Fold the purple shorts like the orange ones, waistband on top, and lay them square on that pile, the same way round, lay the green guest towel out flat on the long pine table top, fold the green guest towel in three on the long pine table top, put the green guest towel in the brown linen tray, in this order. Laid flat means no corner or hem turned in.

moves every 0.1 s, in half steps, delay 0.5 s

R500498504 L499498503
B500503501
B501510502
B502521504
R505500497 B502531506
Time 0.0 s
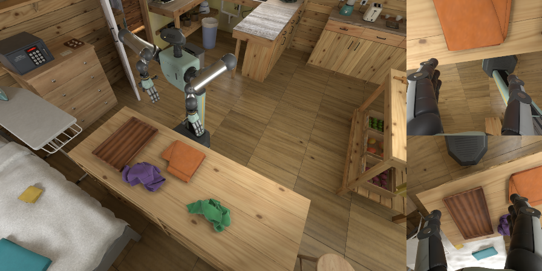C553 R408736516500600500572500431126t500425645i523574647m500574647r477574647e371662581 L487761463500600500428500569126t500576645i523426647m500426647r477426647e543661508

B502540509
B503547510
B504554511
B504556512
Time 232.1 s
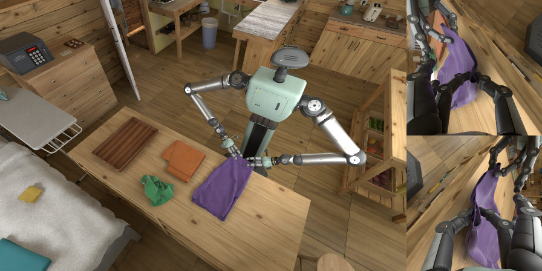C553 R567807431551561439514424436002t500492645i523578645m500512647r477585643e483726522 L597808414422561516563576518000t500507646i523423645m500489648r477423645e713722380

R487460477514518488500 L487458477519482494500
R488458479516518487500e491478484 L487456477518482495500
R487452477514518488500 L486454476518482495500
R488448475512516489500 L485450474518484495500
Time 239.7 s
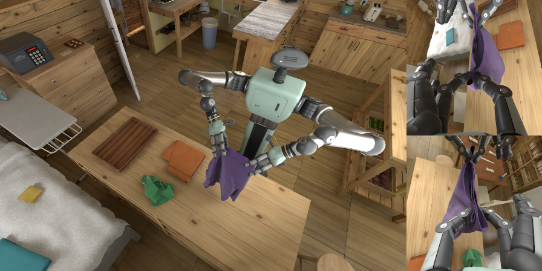C553 R532694373538565434455450426002t500492645i523578645m500512647r477585643e480674486 L562694355424564503545550574000t500507646i523423645m500489648r477423645e689670367

hold
hold
hold
hold
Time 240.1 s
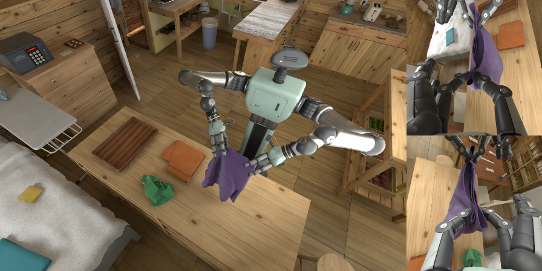C553 R532694373538565434455450426002t500492645i523578645m500512647r477585643e480674486 L562694355424564503545550574000t500507646i523423645m500489648r477423645e689670367

hold
hold
hold
hold
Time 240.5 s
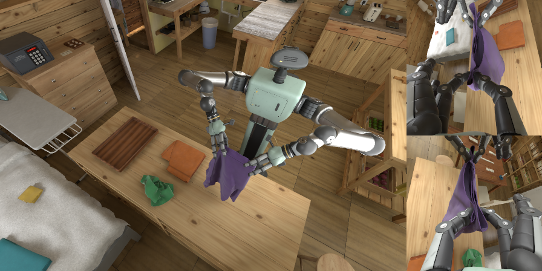C553 R532694373538565434455450426002t500492645i523578645m500512647r477585643e480674486 L562694355424564503545550574000t500507646i523423645m500489648r477423645e689670367

hold
hold
hold
B500498500
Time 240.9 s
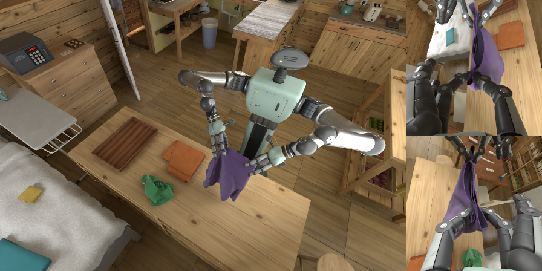C553 R532694373538565434455450426002t500492645i523578645m500512647r477585643e480674486 L562694355424564503545550574000t500507646i523423645m500489648r477423645e689670367

B499491500
B497481500
B495470500
L491496512497500499500 B494461499
B493453499
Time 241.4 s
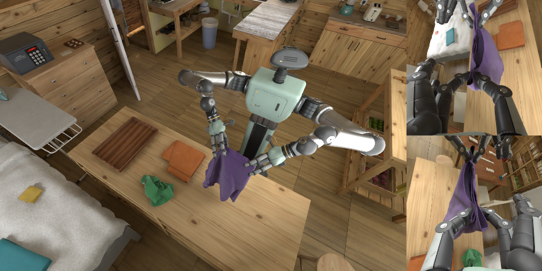C553 R532694373538565434455450426002t500492645i523578645m500512647r477585643e480674486 L562694355424564503545550574000t500507646i523423645m500489648r477423645e689670367

B492446499
B491441499
B491438499
B491435499
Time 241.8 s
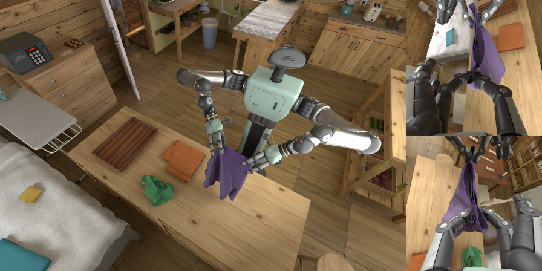C553 R528695376538565434455451425002t500492645i523578645m500512647r477585643e474674491 L558695359423564503544550575000t500507646i523423645m500489648r477423645e683670371

B490433500
B490434500
B491436499
B492440499
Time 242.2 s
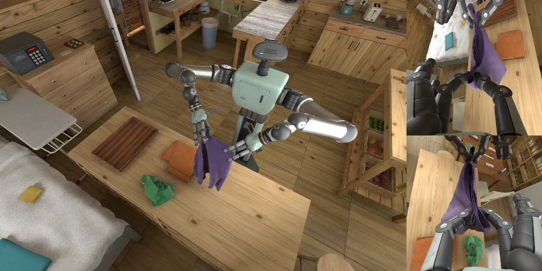C553 R508694393538565434455450426002t500492645i523578645m500512647r477585642e456674506 L538694375424564503545550574000t500507646i523423645m500489648r477423645e664670386

B492447499
B493453499
B494461499
B495469500
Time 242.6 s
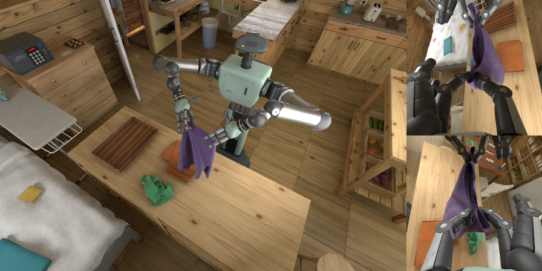C553 R486695411538565434455451426002t500492645i523578645m500512647r477585642e434674525 L516694393423564503545550574000t500507646i523423645m500489648r477423645e642670404

B497480500
B499490500
hold
hold
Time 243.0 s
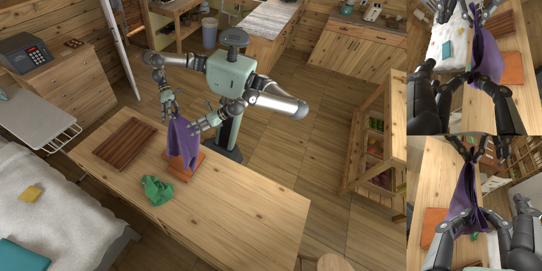C553 R466695427538564433454450426002t500492645i523578645m500512647r477585642e416674540 L496694409424565503545550574000t500507646i523423645m500489648r477423645e623670419

hold
hold
R496496509498500501500
hold
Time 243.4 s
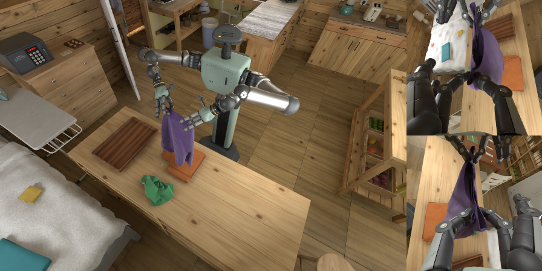C553 R458694434538564433454450426002t500492645i523578645m500512647r477585642e408674546 L489694416424565503545550574000t500507646i523423645m500489648r477423645e616670425

hold
hold
hold
L504498503
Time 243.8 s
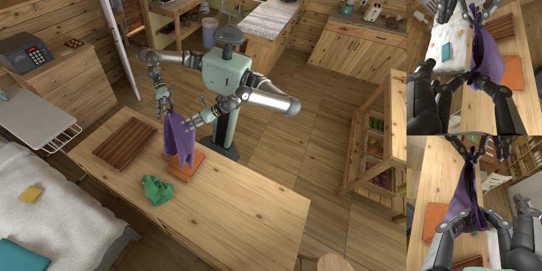C553 R460695432538565434455451426002t500492645i523578645m500512647r477585642e408674546 L490695414423564503545550574000t500507646i523423645m500489648r477423645e616670425

R502498503 L502498503
hold
hold
hold
